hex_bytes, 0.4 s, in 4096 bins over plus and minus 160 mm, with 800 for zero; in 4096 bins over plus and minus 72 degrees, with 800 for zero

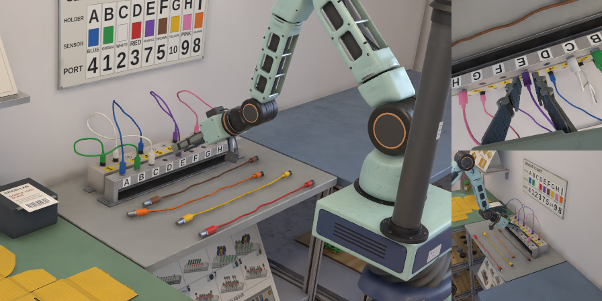R -38 761 1789, -61 60 51, -67 -4 -74, 26. Base. Camera 855, 4 39 92, 100 -9 0

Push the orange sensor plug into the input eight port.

7EB80B71C800800800D02800800800
